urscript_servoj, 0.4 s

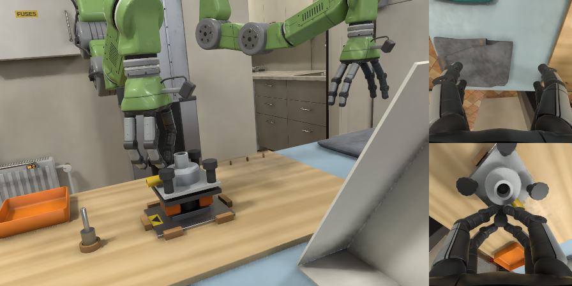R joints -3 7 36 73 113 156 156, 534 -174 115, 0 0 -100, 77 -64 0, 10, tips 19 -13 147, 18 13 146, -18 13 146, -18 -13 146. L joints 25 -10 76 44 123 144 -172, 478 386 153, 0 0 -100, 0 -100 0, 126, tips 18 74 147, 18 -74 147, -18 -74 147, -18 74 147. Torso joints 795. Base. Camera 1091 -290 280, -89 38 -25, 41 91 -9
servoj([-0.0500, 0.1237, 0.6296, 1.2709, 1.9653, 2.7308, 2.7150]) # right
rq_move(235) # right
set_thumb([0.019, -0.013, 0.147]) # right
set_index([0.018, 0.013, 0.146]) # right
set_middle([-0.018, 0.013, 0.146]) # right
set_ring([-0.018, -0.013, 0.146]) # right
servoj([0.4437, -0.1698, 1.3313, 0.7705, 2.1533, 2.5053, -3.0027]) # left
rq_move(0) # left
set_thumb([0.018, 0.074, 0.147]) # left
set_index([0.018, -0.074, 0.147]) # left
set_middle([-0.018, -0.074, 0.147]) # left
set_ring([-0.018, 0.074, 0.147]) # left
set_torso([0.795])
set_base([0.000, 0.000, 0.0000])

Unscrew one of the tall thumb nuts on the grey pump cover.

servoj([-0.0500, 0.1237, 0.6299, 1.2704, 1.9654, 2.7306, 2.7136]) # right
rq_move(254) # right
set_thumb([0.019, -0.005, 0.147]) # right
set_index([0.018, 0.006, 0.146]) # right
set_middle([-0.018, 0.006, 0.147]) # right
set_ring([-0.018, -0.006, 0.146]) # right
